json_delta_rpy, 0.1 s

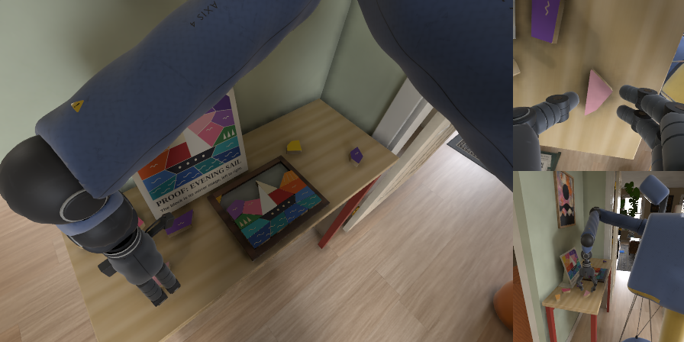R 441 220 57, 0 0 -100, -86 -50 0, 53, tips 0 -38 177, 15 37 178, -15 37 178. Base. Camera 249 84 629, 57 -21 -80, -26 -96 7

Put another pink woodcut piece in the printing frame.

{"arm": {"position": {"x": 0.9, "y": -0.5, "z": -3.9}, "grip": 0.31}}
